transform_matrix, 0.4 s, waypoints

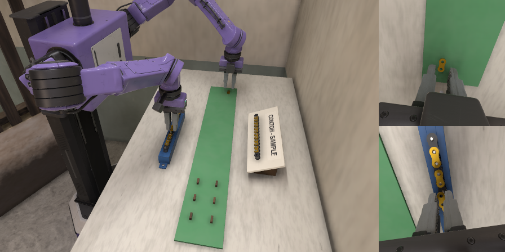R 396 -122 69, 0 0 -100, -99 -11 0, 12. L 530 250 44, 0 0 -100, -100 -6 0, 22. Base. Camera 656 -802 643, -22 75 -62, 96 28 0
right matrix: 0.108 -0.994 -0.001 0.396 -0.994 -0.108 0.000 -0.122 0.000 0.001 -1.000 0.069; gripper: 0.012
left matrix: 0.058 -0.998 0.001 0.530 -0.998 -0.058 -0.002 0.250 0.002 -0.001 -1.000 0.044; gripper: 0.022
base: 0.000 0.000 0.000

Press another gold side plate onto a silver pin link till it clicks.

right matrix: 0.103 -0.995 -0.004 0.394 -0.995 -0.103 -0.001 -0.122 0.000 0.004 -1.000 0.066; gripper: 0.008
